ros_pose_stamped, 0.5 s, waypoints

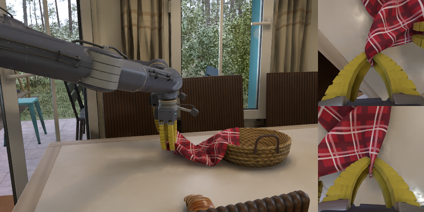R 661 119 822, 1 -3 -100, -32 -95 2, 1. L 666 274 842, 8 -13 -99, -39 -92 8, 0. Camera 503 -939 1225, 11 97 -22, 99 -12 -2
right_pose: {position: {x: 0.6610, y: 0.1187, z: 0.8222}, orientation: {x: 0.986, y: -0.163, z: 0.006, w: 0.012}}
right_gripper: {position: 0.0009}
left_pose: {position: {x: 0.6660, y: 0.2737, z: 0.8418}, orientation: {x: 0.978, y: -0.196, z: 0.052, w: 0.054}}
left_gripper: {position: 0.0004}

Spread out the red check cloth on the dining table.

right_pose: {position: {x: 0.6752, y: 0.0889, z: 0.9338}, orientation: {x: 0.994, y: -0.102, z: 0.015, w: 0.041}}
right_gripper: {position: 0.0006}
left_pose: {position: {x: 0.6747, y: 0.2604, z: 0.9347}, orientation: {x: 0.977, y: -0.211, z: 0.009, w: -0.012}}
left_gripper: {position: 0.0000}
